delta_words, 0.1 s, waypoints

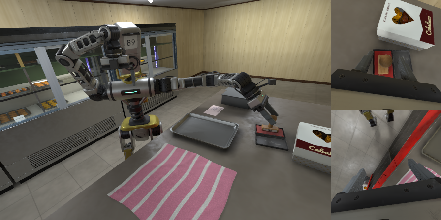R -218 194 683, 0 100 0, 100 0 8, 110. L 435 368 588, 56 71 -43, -61 0 -79, 64. Camera 445, -4 44 90, 100 8 0

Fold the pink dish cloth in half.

R right 0 L left 13 up 35 away 9 tipaway 0
